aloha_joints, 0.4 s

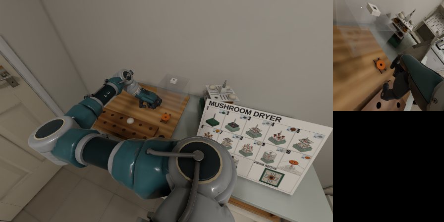R joints 79 -7 90 91 -115 -76 73, 358 -526 118, -1 0 -100, -89 -46 1, 30, tips 16 16 107, 16 78 107, 6 43 74, -10 40 66, -22 39 60. Torso joints 738. Base. Head -68 45. Camera 84 -79 612, 26 -65 -71, -93 -37 0
[1.386, -0.119, 1.579, 1.593, -2.012, -1.318, 1.279, 0.31, 0.016, 0.016, 0.107, 0.016, 0.078, 0.107, 0.006, 0.043, 0.074, -0.010, 0.040, 0.066, -0.022, 0.039, 0.060, 0.738, 0.000, 0.000, 0.000, -1.186, 0.785]

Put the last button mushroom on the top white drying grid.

[1.352, -0.138, 1.591, 1.316, -2.017, -1.531, 1.697, 0.31, 0.016, 0.016, 0.107, 0.016, 0.078, 0.107, 0.006, 0.043, 0.074, -0.010, 0.040, 0.065, -0.021, 0.039, 0.060, 0.739, 0.000, 0.000, 0.000, -1.186, 0.785]
